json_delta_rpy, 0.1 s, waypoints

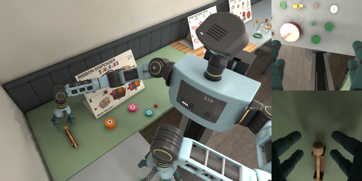R 513 -580 48, 28 8 -96, -95 17 -26, 48, tips 19 -33 131, 19 32 131, -19 32 131, -19 -32 131. L 449 44 311, 0 0 -100, 0 -100 0, 112, tips 19 66 131, 19 -66 131, -19 -66 131, -19 66 131. Base. Camera 645 124 922, -51 -47 -72, -67 74 -1

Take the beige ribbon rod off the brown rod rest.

{"right": {"position": {"x": 0.6, "y": 1.0, "z": -15.7}, "rotation": {"roll": -0.3, "pitch": -0.1, "yaw": 0.6}, "grip": 0.44, "thumb": {"thumb_x": 0.0, "thumb_y": -0.2, "thumb_z": 0.0}, "index": {"index_x": 0.0, "index_y": 0.3, "index_z": 0.0}, "middle": {"middle_x": 0.0, "middle_y": 0.3, "middle_z": 0.0}, "ring": {"ring_x": 0.0, "ring_y": -0.3, "ring_z": 0.0}}, "left": {"position": {"x": 0.5, "y": -0.1, "z": -0.2}, "rotation": {"roll": -0.1, "pitch": 0.0, "yaw": 0.0}}, "base": {"forward": -0.1, "left": -0.2, "turn_left": 0.1}}
